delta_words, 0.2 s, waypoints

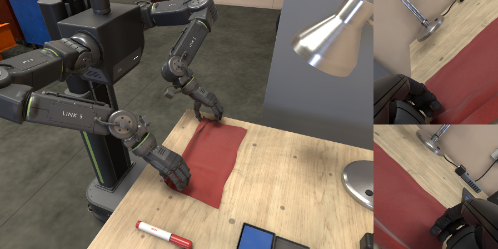R -45 546 452, 13 99 -5, 92 -14 -36, 43, tips 12 11 104, 18 67 106, 3 67 105, -10 67 102, -23 69 92. L 58 547 702, 13 99 -5, -92 14 37, 43, tips 13 -12 104, 18 -67 105, 3 -67 105, -10 -67 102, -24 -69 92. Camera 569, -2 63 78, 100 3 0

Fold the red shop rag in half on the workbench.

R left 19 down 2 away 6 tipaway 2 tipleft 5 close 1t500500500i500500500m500500500r500500501l500500500 L left 17 down 2 away 6 tipaway 1 tipleft 5 close 1t500500500i500500500m500500500r500500500l500500500
